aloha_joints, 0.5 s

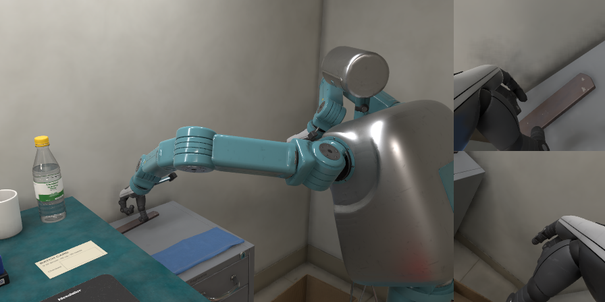R joints 145 4 -90 132 82 -97 128, 429 19 152, 0 0 -100, 100 0 0, 72, tips 15 -12 123, 15 105 123, 6 43 74. L joints -32 120 33 86 79 -31 46, 695 470 21, 0 0 -100, -98 -19 0, 28, tips 16 -16 109, 16 -76 107, 6 -44 73. Torso joints 6. Camera -351 1026 631, 70 -64 -32, -67 -74 -1
[-0.552, 2.087, 0.569, 1.498, 1.387, -0.535, 0.795, 0.30, 0.016, -0.016, 0.109, 0.016, -0.076, 0.107, 0.006, -0.044, 0.073, 2.526, 0.066, -1.570, 2.308, 1.424, -1.686, 2.229, 0.75, 0.015, -0.012, 0.123, 0.015, 0.105, 0.123, 0.006, 0.043, 0.074, 0.006]

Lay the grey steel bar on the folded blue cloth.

[-0.574, 2.097, 0.570, 1.485, 1.381, -0.517, 0.805, 0.31, 0.016, -0.016, 0.107, 0.016, -0.078, 0.107, 0.006, -0.044, 0.075, 2.526, 0.066, -1.570, 2.308, 1.424, -1.686, 2.229, 0.74, 0.015, -0.013, 0.123, 0.015, 0.105, 0.123, 0.006, 0.043, 0.074, 0.006]
